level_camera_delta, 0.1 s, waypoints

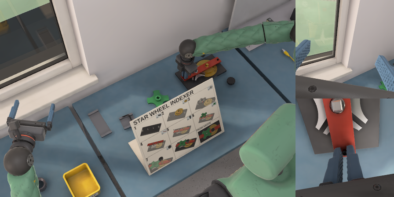R 170 1591 1165, 0 100 1, 60 1 -80, 9. L -395 1110 689, 6 7 100, 99 10 -7, 110. Base. Camera 1647, -1 84 54, 100 1 0

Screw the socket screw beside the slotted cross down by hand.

R500500500499542501511 L500500500500500500500 B500501500
